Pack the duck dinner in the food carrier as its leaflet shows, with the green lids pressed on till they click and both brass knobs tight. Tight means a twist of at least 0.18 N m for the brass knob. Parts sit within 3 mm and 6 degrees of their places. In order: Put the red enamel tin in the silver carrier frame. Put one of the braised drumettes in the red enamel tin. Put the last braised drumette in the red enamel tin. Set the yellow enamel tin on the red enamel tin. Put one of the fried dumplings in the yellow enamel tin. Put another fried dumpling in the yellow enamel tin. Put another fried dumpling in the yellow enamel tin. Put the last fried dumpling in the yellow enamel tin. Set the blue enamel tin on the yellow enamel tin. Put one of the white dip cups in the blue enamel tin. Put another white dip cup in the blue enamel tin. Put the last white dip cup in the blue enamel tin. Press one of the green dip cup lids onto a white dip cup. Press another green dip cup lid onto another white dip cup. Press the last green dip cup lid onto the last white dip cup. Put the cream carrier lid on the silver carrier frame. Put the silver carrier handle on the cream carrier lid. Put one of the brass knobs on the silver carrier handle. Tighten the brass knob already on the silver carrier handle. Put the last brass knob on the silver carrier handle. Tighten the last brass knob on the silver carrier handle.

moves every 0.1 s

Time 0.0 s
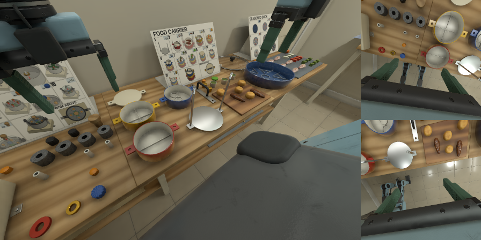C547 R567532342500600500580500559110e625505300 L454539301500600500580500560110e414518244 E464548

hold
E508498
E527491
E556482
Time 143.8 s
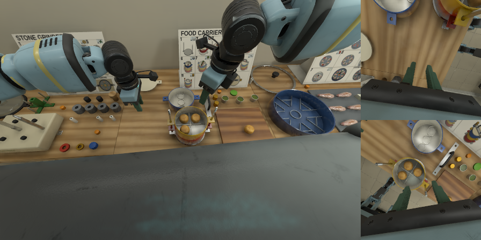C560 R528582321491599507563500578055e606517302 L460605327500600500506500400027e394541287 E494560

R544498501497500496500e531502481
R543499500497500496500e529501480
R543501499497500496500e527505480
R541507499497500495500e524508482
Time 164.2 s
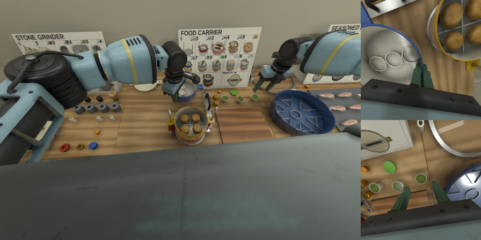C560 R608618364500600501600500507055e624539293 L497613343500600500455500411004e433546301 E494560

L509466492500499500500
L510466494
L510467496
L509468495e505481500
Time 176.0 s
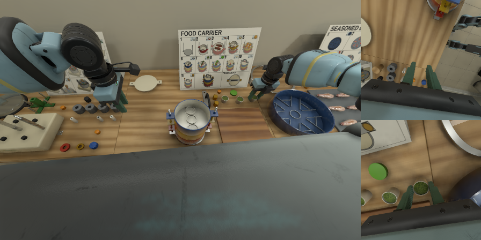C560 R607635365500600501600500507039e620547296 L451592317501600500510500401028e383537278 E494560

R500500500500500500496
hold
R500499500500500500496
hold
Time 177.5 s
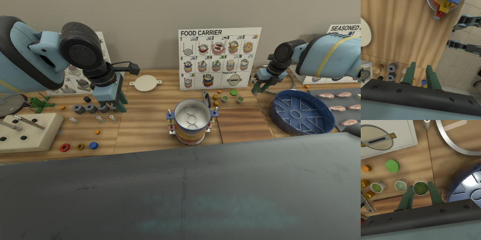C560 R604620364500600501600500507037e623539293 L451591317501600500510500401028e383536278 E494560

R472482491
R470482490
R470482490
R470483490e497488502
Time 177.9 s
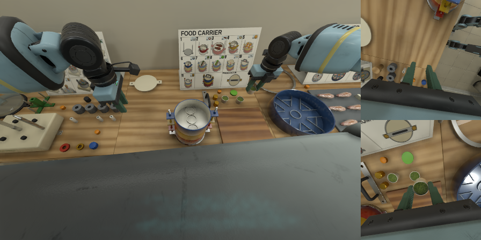C560 R591612359500600501600500507037e624535293 L451591317501600500510500401028e383536278 E494560

R469483491
R468483491
R468483490
R468484492
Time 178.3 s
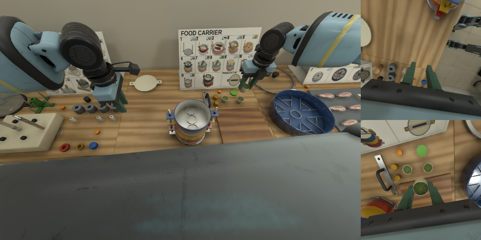C560 R577604355500600501600500507037e622531294 L451591316501600500510500401028e383536278 E494560

R468485493e489490508
R469484493e488488508 Le500496500
R469482492
R469482491
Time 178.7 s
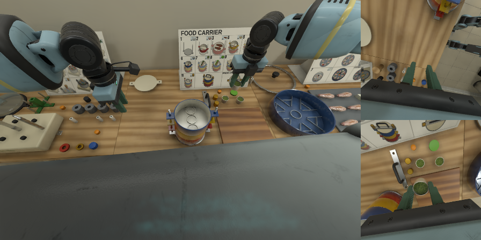C560 R564597351500600501600500507037e617526297 L451591316501600500510500401028e383535278 E494560

R469483491
R468482492
R467481492
R468483491e482487508
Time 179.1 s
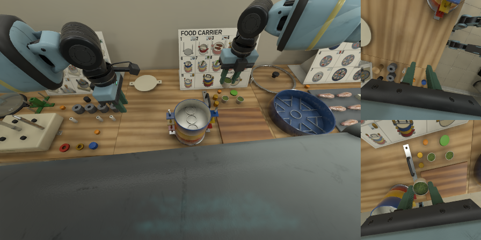C560 R551590348500600501600500507037e611522301 L451591316501600500510500401028e383535278 E494560

R469487489
R470492485
R472498481
R471499480
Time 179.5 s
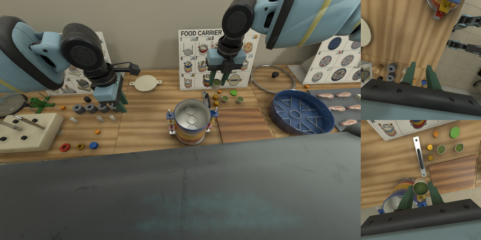C560 R539587342500600501600500507037e604519304 L451592317501600500510500401028e383535278 E494560

R470499479e482493507
R470500479
R470501479
R469500480
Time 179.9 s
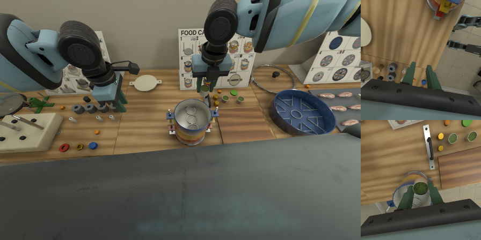C560 R524586331500600501600500507037e597516306 L451590316501600500510500401028e383535278 E494560

R470504480
R474510484
R481519488e482503506
R489527493
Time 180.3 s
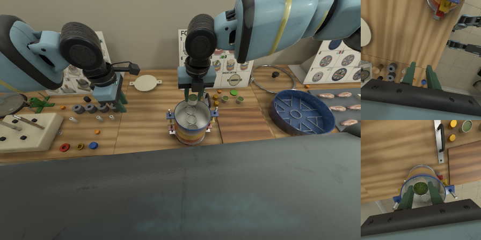C560 R514593326500600501600500507037e588518310 L451591317501600500510500401028e383536279 E494560

R494529497
R498526499
R499515500
R500507500
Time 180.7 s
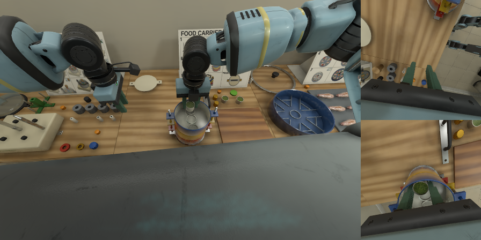C560 R513602325500600500600500507037e585523312 L451592317501600500510500401028e383535278 E494560

hold
hold
R501500500
R502501499
R503501498
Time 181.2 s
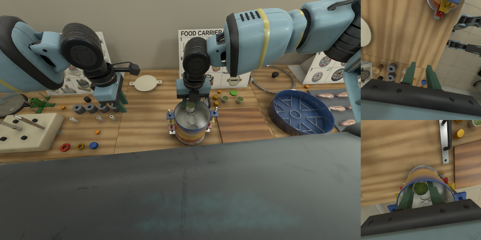C560 R513602325500600501600500507037e585523312 L451592317501600500510500401028e383535278 E494560

R503501498
R502501499
R501502500
R500503500
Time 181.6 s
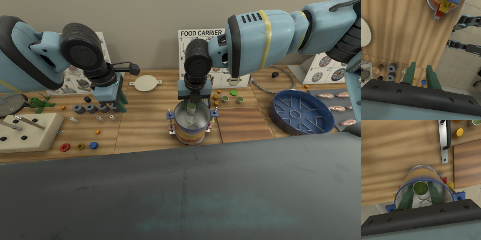C560 R514603324500600501600500507037e586523312 L451592317501600500510500401028e383535278 E494560

R500503500
R500503500
R500500500
hold
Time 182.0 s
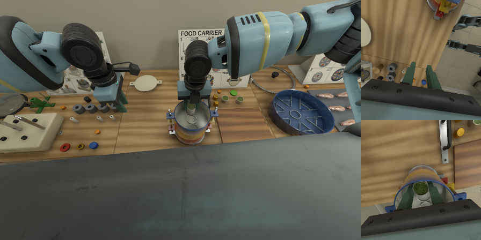C560 R514604325500600501600500507037e586524312 L451592317501600500510500401028e383535278 E494560

hold
hold
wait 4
R499499500
R499500500
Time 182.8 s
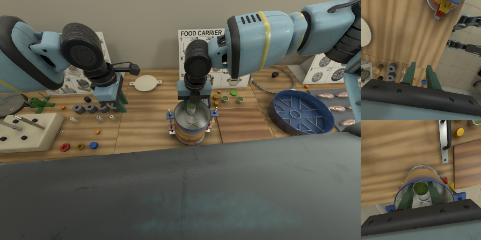C560 R514603325500600501600500507037e586524312 L451592317501600500510500401028e383535278 E494560

hold
R500502500
R499502500
R499502501
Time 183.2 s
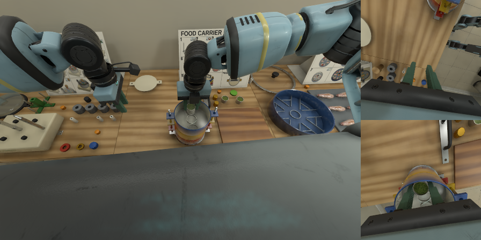C560 R514604325500600500600500507037e586524312 L451592317501600500510500401028e383535278 E494560

R500502501
R501503500
R501503500
hold
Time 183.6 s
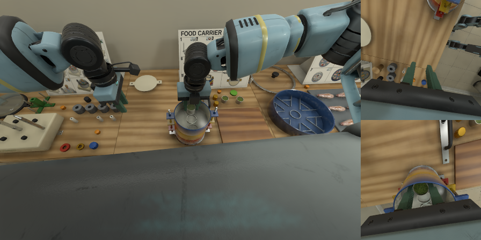C560 R514605325500600501600500507037e586525312 L451592317501600500510500401028e383535278 E494560

R500501500
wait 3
R500501500500500500515
R499501500500500500509
hold
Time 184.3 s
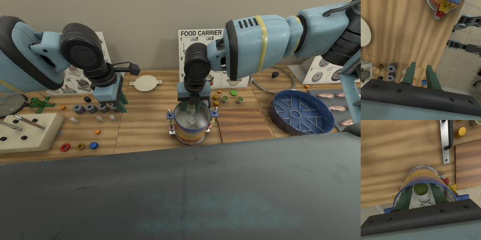C560 R514605325500600501600500507046e586525312 L451592317501600500510500401028e383535278 E494560

hold
hold
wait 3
R501493499
R501484498
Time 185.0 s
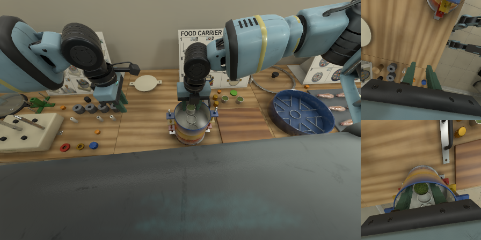C560 R514604324500600501600500507046e586525312 L451592317501600500510500401028e383535278 E494560

R500475499
R501471501499500500504
R510474507
R521482513e517490492
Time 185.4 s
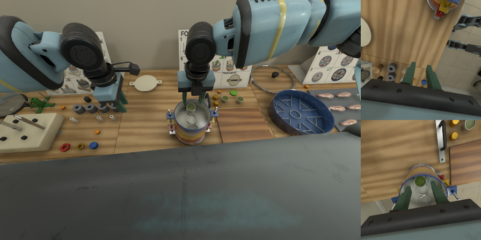C560 R515593326500600500600500507050e589520310 L451592317501600500510500401028e384535278 E494560

R529491518
R533496522
R535501523
R534500524
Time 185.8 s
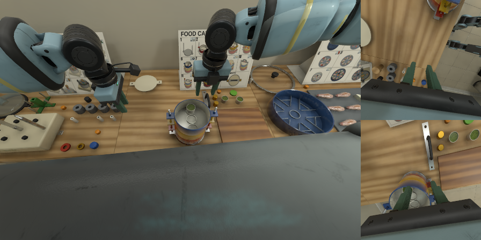C560 R529591335499600500600501507050e599520307 L451592317501600500510500401028e383536279 E494560

R535500524500500499504
R536500524e517502492
R536502522e516502492
R535505520e516505492
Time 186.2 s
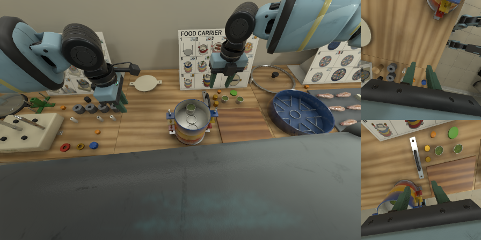C560 R544591345500600500600500507054e607522303 L451592317501600500510500401028e383536278 E494560

R535510516
R536515513
R535518512
R534518512500500500503
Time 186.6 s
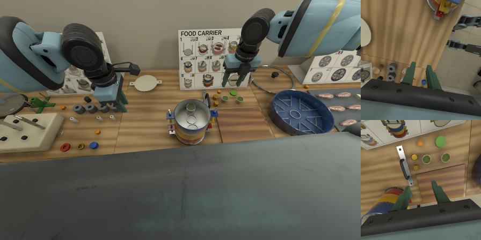C560 R559597351500600499600500507054e614526299 L451592317501600500510500401028e383536279 E494560

R535518512e512508492
R536518511
R536517512
R535520513500500500503
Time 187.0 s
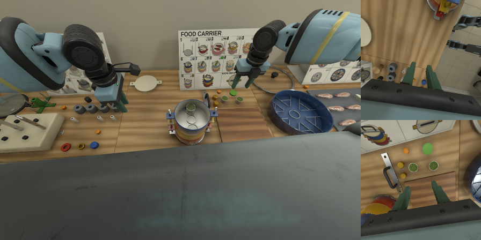C560 R575606357500600499600500507054e619531297 L451592317501600500510500401028e383536279 E494560

R532519514501500500503
R529521512501500499496
R520525508
R511529504e497510504
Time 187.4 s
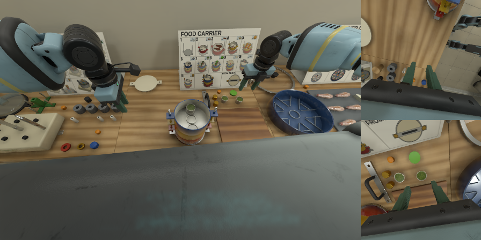C560 R587615362501600500600500507053e620537296 L451592317501600500510500401028e383536279 E494560

R503526502500500500500
R500518501
R499508500
hold
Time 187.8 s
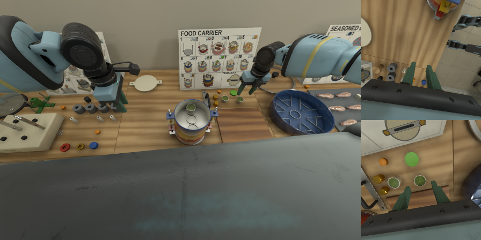C560 R588622362500600500600500507053e619539297 L451592317501600500510500401028e383535278 E494560

hold
hold
R500504500
R500508500
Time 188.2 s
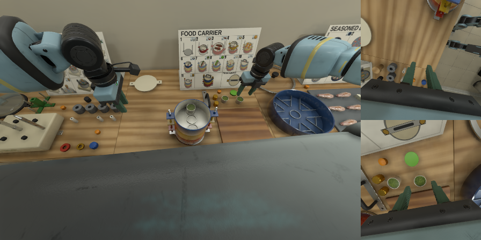C560 R588624361501600500600499507053e619540297 L451592317501600500510500401028e383535278 E494560

R499513499
R498517499
R498520499
R499520499
